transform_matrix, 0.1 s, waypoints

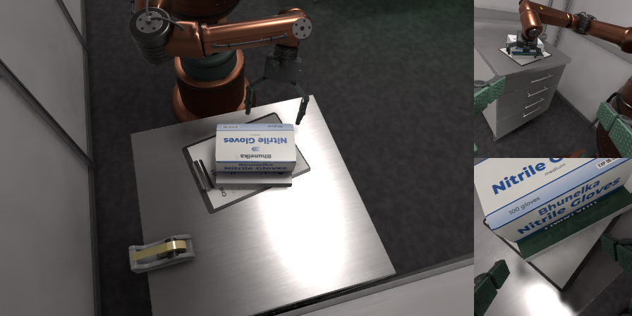R 573 -464 47, 16 -55 -82, -96 -28 0, 138. L 438 64 279, -8 -94 -33, -100 7 4, 138. Camera 767 -987 839, -24 40 -88, 86 51 -1
right matrix: 0.231 -0.960 0.159 0.573 -0.786 -0.280 -0.552 -0.464 0.574 0.002 -0.819 0.047; gripper: 0.138
left matrix: 0.011 -0.997 -0.076 0.438 -0.335 0.068 -0.940 0.064 0.942 0.036 -0.334 0.279; gripper: 0.138

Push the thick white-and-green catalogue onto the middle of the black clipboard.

right matrix: 0.236 -0.958 0.164 0.572 -0.785 -0.287 -0.549 -0.474 0.573 0.001 -0.820 0.025
left matrix: 0.011 -0.997 -0.076 0.438 -0.335 0.068 -0.940 0.064 0.942 0.035 -0.333 0.279
